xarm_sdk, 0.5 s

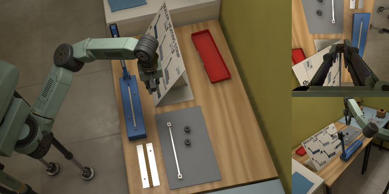R 660 288 279, 0 0 -100, -94 -35 0, 15. Base. Camera 891 -338 1351, -20 46 -86, 97 21 -12
arm.set_servo_cartesian([659.7, 288.4, 279.4, 180.0, -0.2, -69.6])
arm.set_gripper_position(108)
base.move(0.0, 0.0, 0.0)

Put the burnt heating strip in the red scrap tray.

arm.set_servo_cartesian([661.9, 374.5, 309.5, 179.8, 0.1, -71.4])
arm.set_gripper_position(3)
